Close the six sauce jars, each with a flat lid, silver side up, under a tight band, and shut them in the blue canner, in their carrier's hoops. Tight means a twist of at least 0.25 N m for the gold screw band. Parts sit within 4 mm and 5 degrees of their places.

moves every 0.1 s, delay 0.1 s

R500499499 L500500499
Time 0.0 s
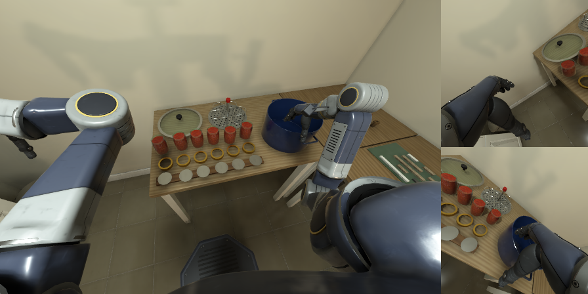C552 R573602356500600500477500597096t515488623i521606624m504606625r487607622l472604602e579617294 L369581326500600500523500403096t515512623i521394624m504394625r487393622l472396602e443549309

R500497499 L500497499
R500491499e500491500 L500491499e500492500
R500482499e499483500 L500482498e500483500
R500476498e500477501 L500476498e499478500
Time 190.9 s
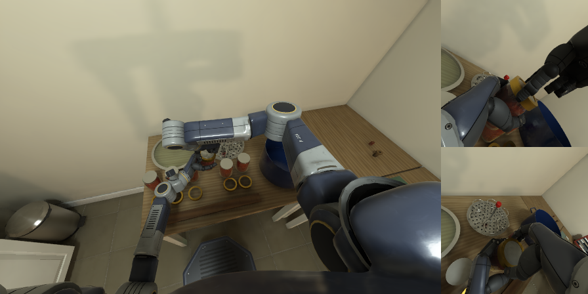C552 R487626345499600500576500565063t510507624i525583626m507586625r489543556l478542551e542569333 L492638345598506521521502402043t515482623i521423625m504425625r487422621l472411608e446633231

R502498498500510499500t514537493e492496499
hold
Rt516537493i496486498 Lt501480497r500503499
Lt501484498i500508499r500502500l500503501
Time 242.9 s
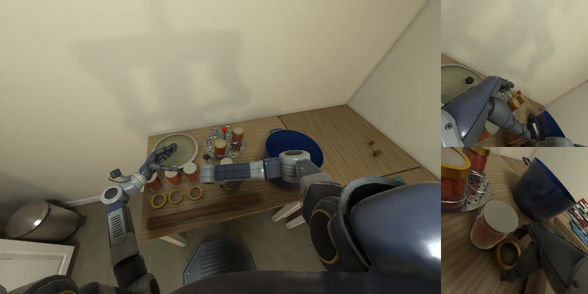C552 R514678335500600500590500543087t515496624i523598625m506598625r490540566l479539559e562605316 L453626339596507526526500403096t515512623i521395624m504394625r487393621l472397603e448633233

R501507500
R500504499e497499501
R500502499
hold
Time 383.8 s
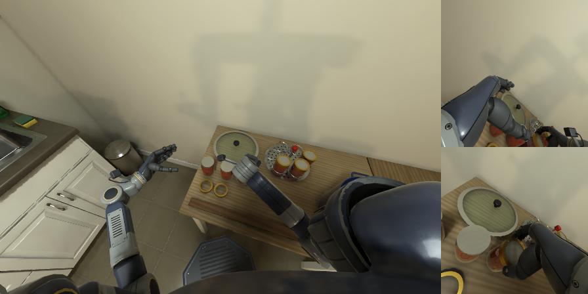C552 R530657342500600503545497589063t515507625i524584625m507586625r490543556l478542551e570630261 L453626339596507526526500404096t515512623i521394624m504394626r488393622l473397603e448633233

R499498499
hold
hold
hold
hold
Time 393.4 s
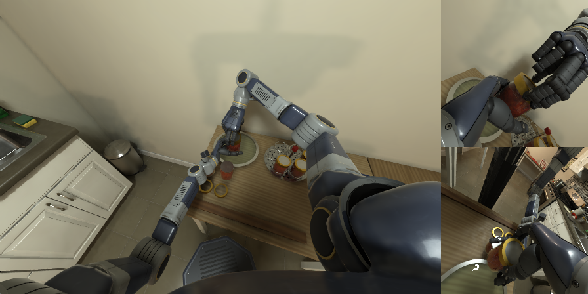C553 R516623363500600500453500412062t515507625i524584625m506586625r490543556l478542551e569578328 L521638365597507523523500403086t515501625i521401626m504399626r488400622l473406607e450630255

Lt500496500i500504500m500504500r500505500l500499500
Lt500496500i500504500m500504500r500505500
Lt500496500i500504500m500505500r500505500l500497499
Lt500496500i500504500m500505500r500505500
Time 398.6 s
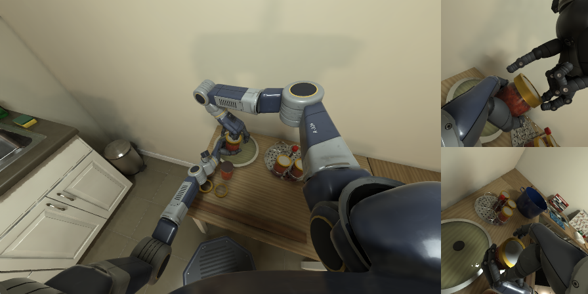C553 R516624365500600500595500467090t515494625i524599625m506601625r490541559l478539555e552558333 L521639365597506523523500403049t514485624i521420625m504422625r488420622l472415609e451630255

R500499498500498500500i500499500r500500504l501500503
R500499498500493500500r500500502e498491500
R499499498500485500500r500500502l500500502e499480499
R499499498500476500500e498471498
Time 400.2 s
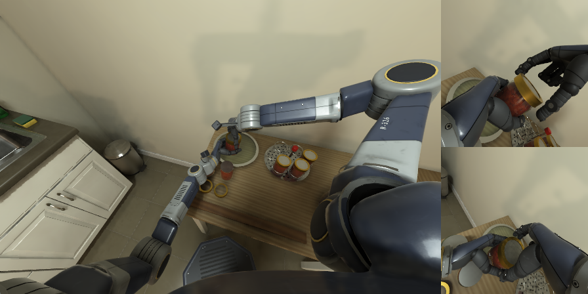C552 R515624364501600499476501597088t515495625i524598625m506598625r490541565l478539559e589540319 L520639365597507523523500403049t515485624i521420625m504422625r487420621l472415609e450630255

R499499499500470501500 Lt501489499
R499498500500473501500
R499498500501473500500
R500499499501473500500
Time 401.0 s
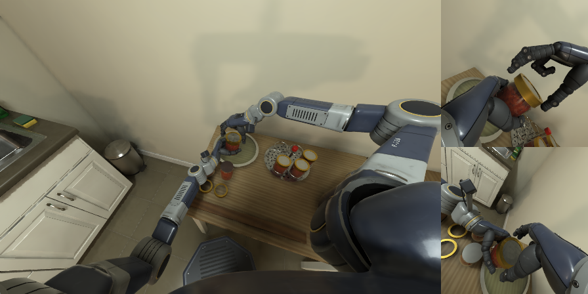C552 R515624365500600500410500544087t515495625i524598625m507598625r490541565l478539559e602555311 L520639365597507523523500403049t515485624i521420625m504422625r487420621l472415609e450630255

R498499498501458500500
R498500497500454500500
R498500498500451499500
R499499498500453499500e460497528
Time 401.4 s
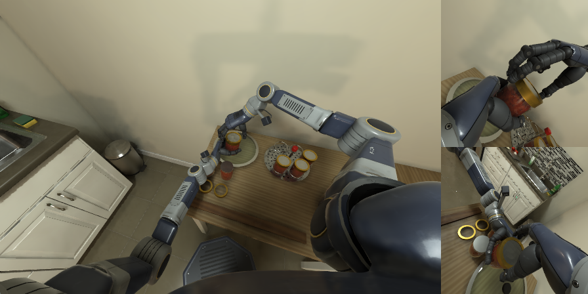C552 R515624364500600500402499481087t515495625i524598625m507598625r490541565l478539559e595572316 L520639365597507523523500403049t515485624i521420625m504422625r487420621l472415609e450630255

R499499498500458500500
R499499498501465500500e466489520
R499499498501472499500
R500499499501479499500
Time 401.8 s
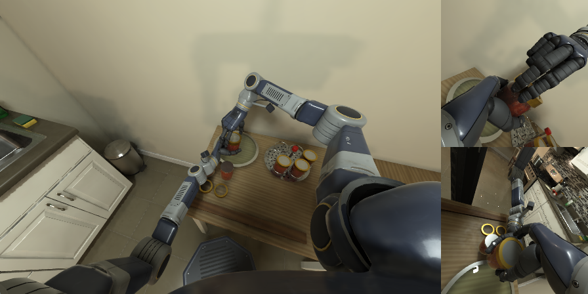C553 R515624364499600500429499429087t515495625i524598625m507598625r490541566l478539559e580570325 L521639365597507523523500403049t515485624i521420625m504422625r487420621l472415609e451630255

R500499499500487499500
R499499498500493499500
R499500498500496500500
hold
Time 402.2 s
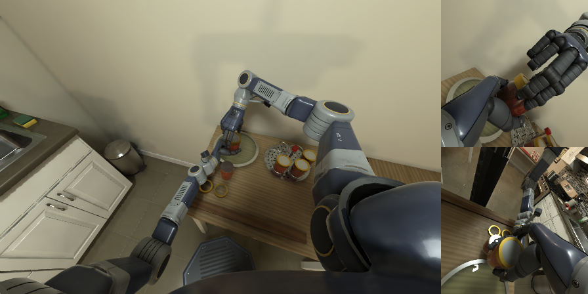C553 R515624364500600500444500417087t515495625i524598625m507598625r490541566l478539559e573568328 L521639365597507523523500403049t515485624i521420625m504422625r487420621l472415609e451630255

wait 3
R501499499
R503499499e500497500
Re499497501
hold
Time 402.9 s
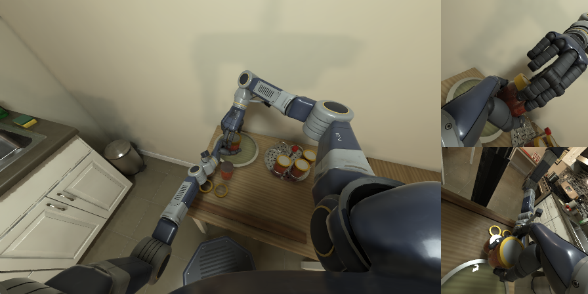C553 R516624364499600499444499417087t515495625i524598625m507598625r490541566l478539559e573568329 L521639365597506523523500403049t515485624i521420625m504422625r487420621l472415609e451630255

Lm500501501r501502500l502500500
hold
Rt500503500i500496500m500496500
Rt500511500i500488500m500488500
Ri500488500m500488500
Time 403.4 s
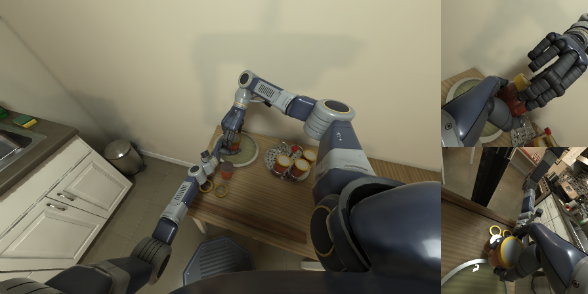C553 R516624364500600499444499417083t515497625i524595626m507595625r490541565l478539559e573567329 L521639365597507523523500403048t515485624i521420625m504422626r488420621l473414609e451630255

Rt500510500i500489500m500488500
Rt500509500i500502500m500501500
Rt500505500i500498500m500498499
R500499499t501518499i499490500m499491498r500500498l501500498
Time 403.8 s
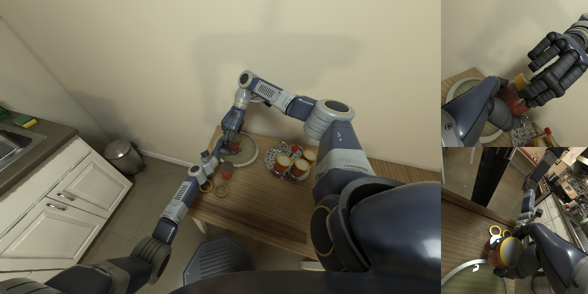C553 R516624364500600499444499417067t515507625i524589625m507589625r490541566l478539559e573567329 L521639365597507523523500403048t515484624i521420625m504422626r488420621l473414609e451630255

Rt502529496i499481499m499482497r500500497
Rt502533495i498481499m499481497l501500497
Rt502534494i498480498m500480496r500500497
Rr500500497l501501497
hold
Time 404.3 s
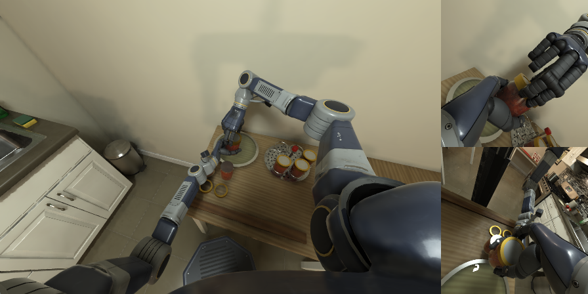C553 R516624364499600499444499417064t515508625i524586626m506587625r490541562l479539556e573567329 L521639365597507523523500403048t515484624i521420625m504422626r488420621l473414609e451630255

R499499498501502500500r500501497l500500498
R499499499501514499500l500500498
R500499499500528499500e525504489
R501499499500542500500t504534494r500501497l500501498 Lt501490500i499508500m500501499l501500500
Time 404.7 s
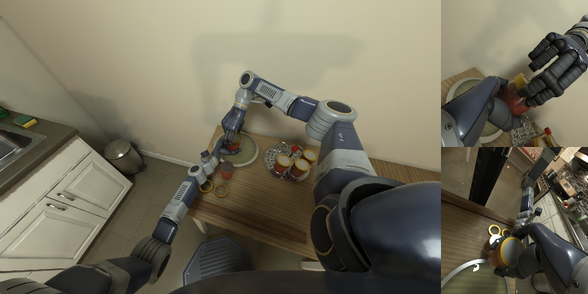C553 R516624364500600500437500422063t514508625i524586626m507587625r490541559l479540554e576568328 L521639365597507523523500403048t515484624i521420625m504423626r488420621l473414609e451630255

R501499500501552500500e546504474
R501499500501556500500t508534494
R501499500501555500500e538493472
R500498501501549500500t509534494r500501499l500501499e527479480
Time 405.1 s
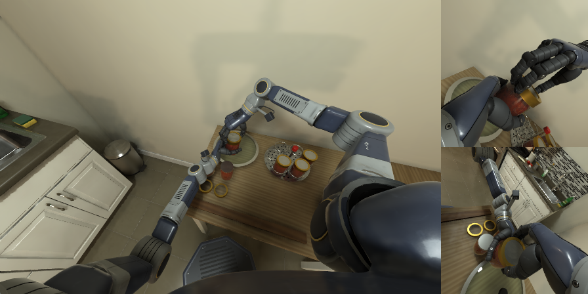C553 R516624364500600499402500481063t511508625i525586626m508588625r490542556l478541552e593569317 L521638365597506521521500402048t515484624i521419625m504424625r488421621l472413609e450630255

R499498500501542500500e516467489
R499499500501538499500
R500499500501534500500t509535494
R500498499501530500500e493459503
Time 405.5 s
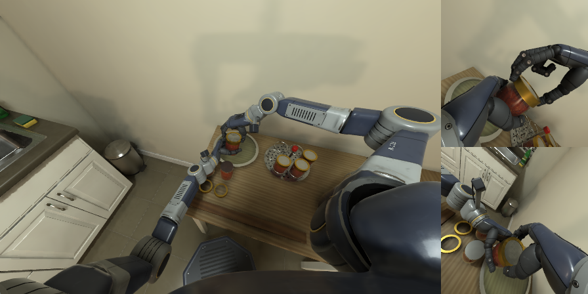C552 R515625364500600499410501545063t513508625i525585625m507587625r490543556l478542551e602558311 L521638365598506521521500402048t515485624i521419626m504423625r488422621l473412608e450630256

R500498499500529500500
R499498498500529500500
R499498498500532500500e487491509
R500498499501535500500 Lt500489499i501507499r500501500
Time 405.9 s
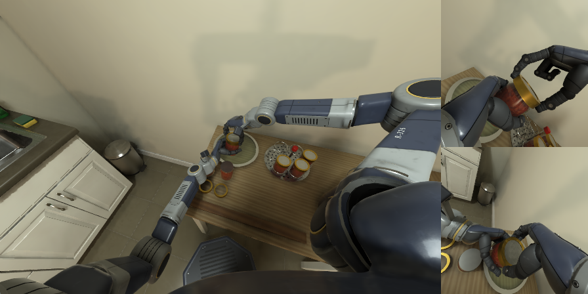C552 R516625364500600499437501578063t515507625i525585625m507587625r490543556l478542551e599545313 L521639365597507522522500402049t515485624i521420626m504423625r488422621l473412608e450630255

R500497500501538500500
R499497500501545500500e474511522
R499498500500552499500e461510528
R499498500500556499500e452512529
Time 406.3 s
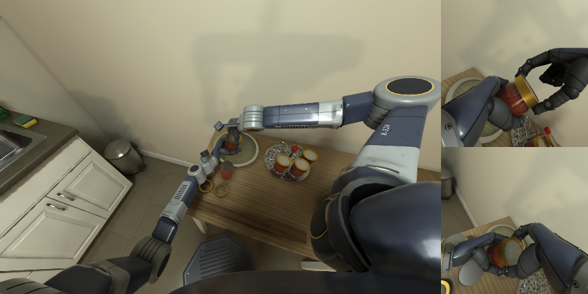C552 R516625364499600499489501599063t515507625i525585625m507586625r490543556l478542551e591547319 L520639365597507522522500402047t515485624i522421625m504423625r488422621l472411608e450630255

R499499500501556499500t507536494i496482498m499483497e451512525 Lr500502500l502504501
R500499500501551498500
R502498500500544498500
R502499500500528498500t510538494i497485498e476508508
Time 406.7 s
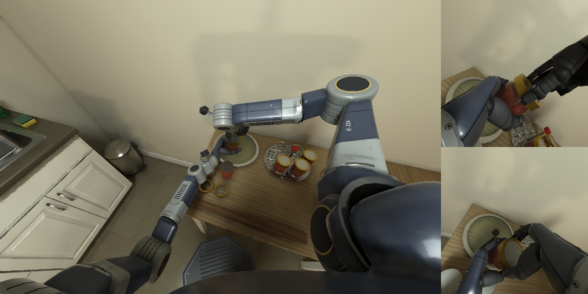C553 R515624364499600499569501573063t514505624i524583626m507584625r490543556l478542551e570554330 L521638365597506522522500402046t514483624i522421625m504423625r488421621l471414609e451630255

R502499500501512498500 Li499506500l504500500
hold
hold
R502500500 Lt501493500i499506500r500502500l503500500
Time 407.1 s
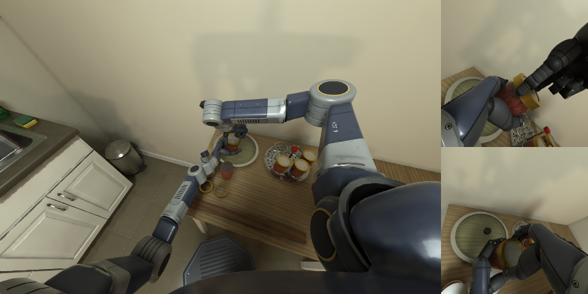C552 R515625364499600500579501561063t514505624i524583626m507584625r490543556l478542551e568556331 L521640365598506521521500402046t515483624i522421625m504423625r488421622l471413609e451630256

Lt500497500i500502500r500501500l501500500
Lt500501500i500499500m500499500r500499500l501500500
Lt500501500i500498500m500498500r500498500
Lt500502500i500498500m500496500r500498500l501496499
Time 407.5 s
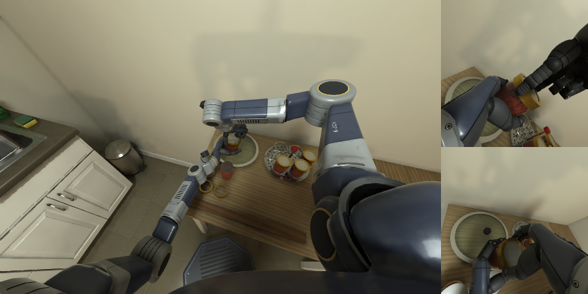C553 R515625364499600500580501561063t517505625i523583626m506584625r490543556l478542551e568556331 L521640365597506521522499402049t514485624i522419625m504423625r488420622l470412609e451630256

Rt504539493m500486497 Lt500503500i500497500m500495500r500497500
Lt500511500i500491500m500489500r500490500l501494498
Rt500538493i499484498 Lt501519500i500481499m500482500r500484500l502489495
Lt501522499i499476497m500478500r500476499l503488494
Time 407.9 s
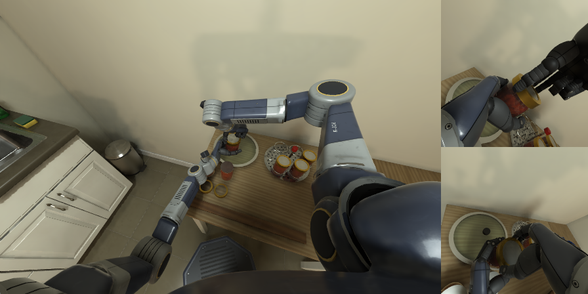C552 R516625365500600500580500560063t522506625i522584625m505583625r490543556l478542551e567556331 L521639365597506522523500403059t514489624i522413625m504417625r488414622l470407608e451630255

Rt497537494 Lt501516499i499488499m500484500r500484499l502489494
Lt500508499r500493499l503493496
Rt496536494i499482498 Li500502501m500497500l501499500
Ll500502501
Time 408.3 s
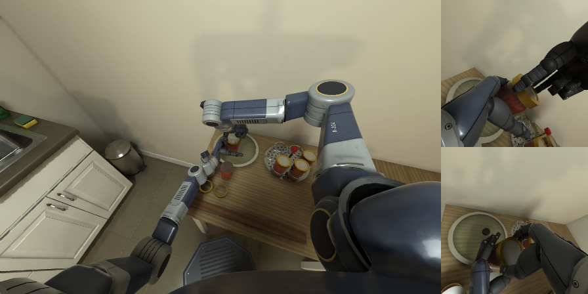C552 R516626365500600500580500559063t520507625i523585625m505584625r490543556l478542551e567556331 L521639365597507523523500403096t515512623i521394624m504394625r487393621l473393600e451630255

hold
Ll499501501
L495499497l500501501
L489499496l500501501
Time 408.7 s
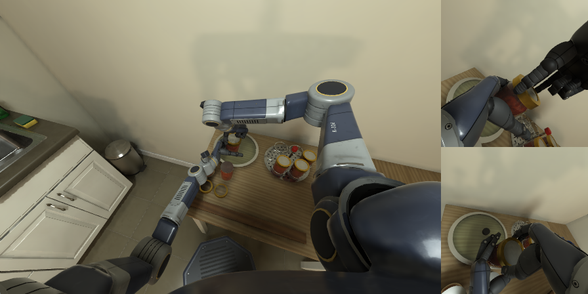C552 R516626365500600500580500559063t517507625i523585625m505585625r490543556l478542551e567556331 L521639365597507523523500403096t515512623i521394624m504394625r488393621l472395602e451630255

Rt499536493m501483496 L479497494
L470495491
R504497499 L459495487l500499500
R510496500500499500500 L450495485
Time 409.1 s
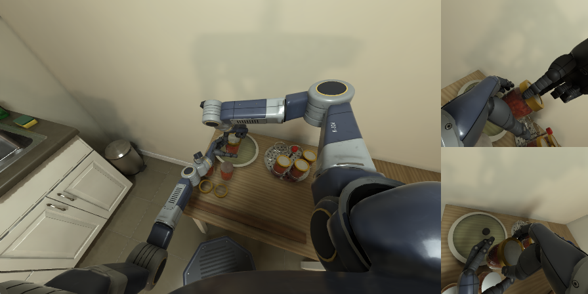C553 R516626365500600500580500559063t516507624i524585625m506585625r490543556l478542551e567556331 L512639363597507523523500403096t515512623i521394624m504394625r488393621l472396602e448631251

R520495503500498500500 L447493482500499500500
R530495506500497500500e525493491 L447490478500498500500
R542495509500496500500e536490485 L449488476500497500500
R551495510500496500500e543490479 L449488475501496500500
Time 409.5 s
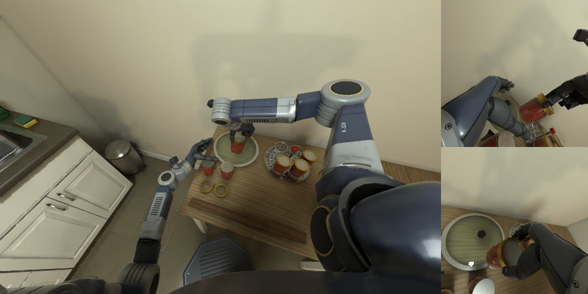C552 R525625367500600500579500562063t515507624i524585625m506585625r490543556l478542551e575554329 L490636356597507525525500403096t515512623i521394624m504394625r488393621l472397603e446633239

R557494511500495499500e543490475 L449487474501497499500
R559491511499495499500e542489471 L448487473500497499500
R559489511499495499500e539488468 L447487472500497500500
R558490511500495500500e534489467 L448487472501497500500
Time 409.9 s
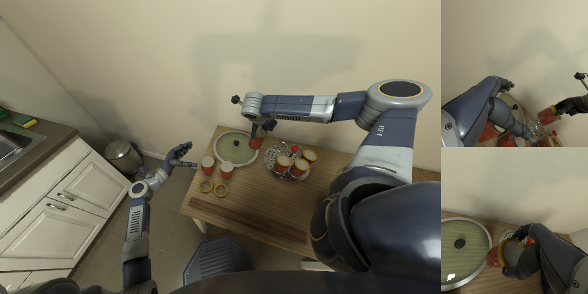C552 R552622373501600498573500568063t515507624i524585625m506585625r490543556l478542551e598548314 L464629344595507531532499405096t515512623i521394624m504394625r488393621l473397603e449633228

R558491511500495500500e530493467 L451487474501497499500
R559491511500495499500e525495469 L454489476501497499500
R559492512500494499500e521497471 L458490479501498500500
R558494512500494499500e517500475 L463491482500498500500
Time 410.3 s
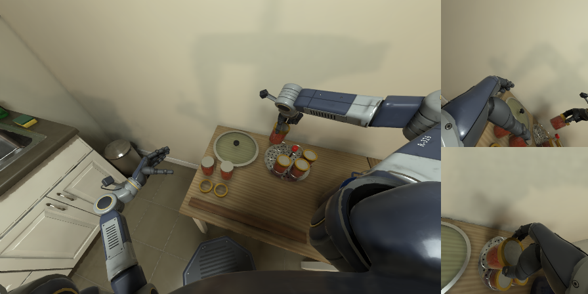C552 R575619377502600498568501573063t515507624i524585625m506585625r490543556l478542551e608545303 L445625334593507536536500407096t515512623i521394624m504394625r488393621l473397603e450633228

R556497511500495499500e514502478 L471493485500498500500
R555500510501495499500e511507483 L477495488
R548506509501496499500e508512489 L483496491501499500500
R538514507500496499500e504513496 L489497494
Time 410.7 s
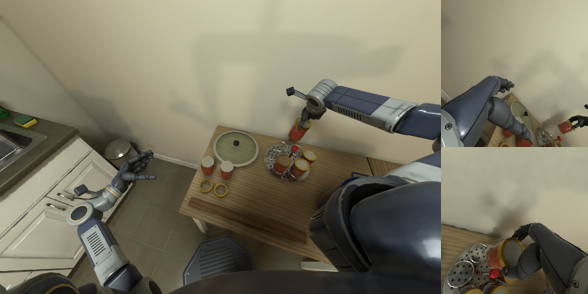C552 R601619383503600497562500579063t515507624i524585625m506585625r490543556l478542551e614546293 L432622328592507539539500408096t515512623i521394624m504394625r488393621l473397603e450633231

R523520505500497500500e501515502 L494498496
R510521502e500514503
R501516500501499500500
R499509499
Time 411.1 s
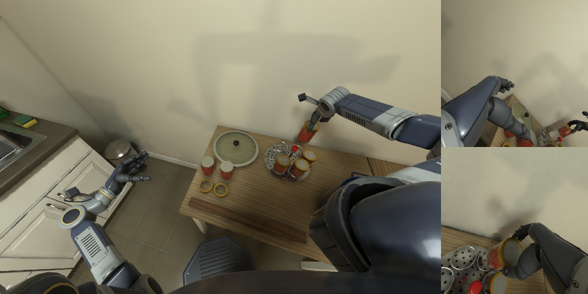C552 R613627386503600497559501581063t515507624i524585625m506585625r490543556l478542551e615553292 L429621327592507539539500408096t515512623i521394624m504394625r488393621l473397603e449633232

R500503498
R500501498
hold
hold
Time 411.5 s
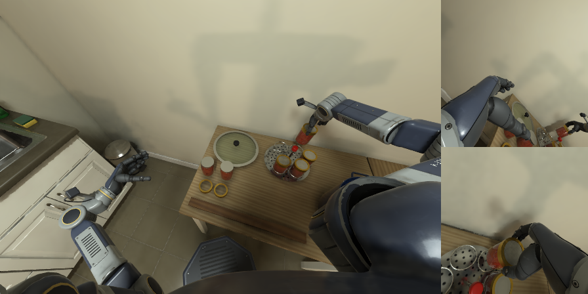C552 R613631386503600497558500581063t515507624i524585625m506585625r490543556l478542551e616555292 L429621327592507539539500408096t515512623i521394624m504394625r488393621l473397603e450633232

hold
hold
hold
R499496499
hold
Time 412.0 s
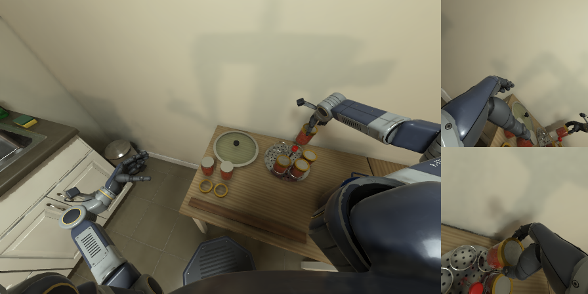C552 R613631386503600497558500581063t515507624i524585625m506585625r490543556l478542551e616555292 L429621327592507539539500408096t515512623i521394624m504394625r488393621l473397603e449633232

hold
hold
R499501498500500499500
R500506498499500499500
R500513499499500499500
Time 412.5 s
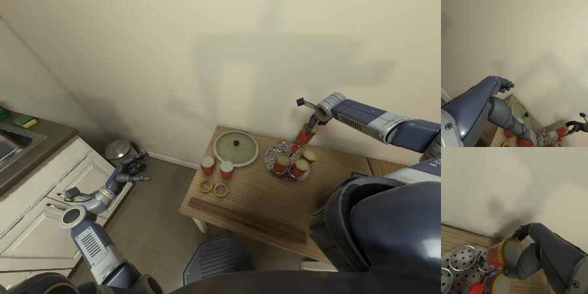C552 R613632386504600497558500581063t515507624i524585625m506585625r490543556l478542551e615555292 L429621327592507539539500408096t515512623i521394624m504394625r488393621l473397603e449633232

R499520499499500499500
R498526499e496514507
R499528499e495516509
R499526499e495516507
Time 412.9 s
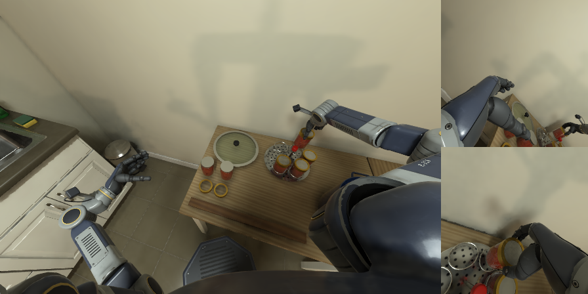C552 R614641386504600496558501581063t515507624i524585625m506585625r490543556l478542551e614560295 L429621327592507539539500408096t515512623i521394624m504394625r488393621l473397603e449633232

R499522498e496514505
R499519498e496513505
R499516498e496512505
R498511499e496509505
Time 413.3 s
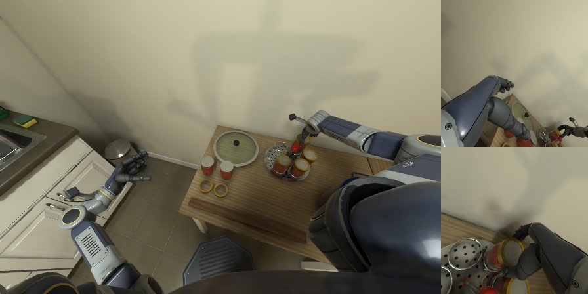C552 R614652386505600495558501581063t515507624i524585625m506585625r490543556l478542551e613567296 L429621327592507539539500408096t515512623i521394624m504394625r488393621l473397603e449633232

R498509498e497507503
R499505498
R499503499
R499500499
